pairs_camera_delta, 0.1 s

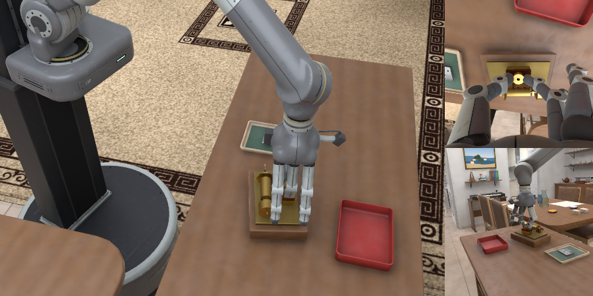R 151 78 1080, 0 72 69, -8 69 -72, 18, tips 0 -23 176, 30 101 174, 0 18 178, -30 101 174. Camera 898, 0 -72 -69

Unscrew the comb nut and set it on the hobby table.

position x=+1 y=-1 z=-1 rotation rx=+0.1 ry=-1.1 rz=-1.0 grip=-15 thumb thumb_x=+0 thumb_y=+11 thumb_z=-4 index index_x=+0 index_y=-3 index_z=+1 middle middle_x=+0 middle_y=-17 middle_z=-6 ring ring_x=+0 ring_y=-2 ring_z=+1
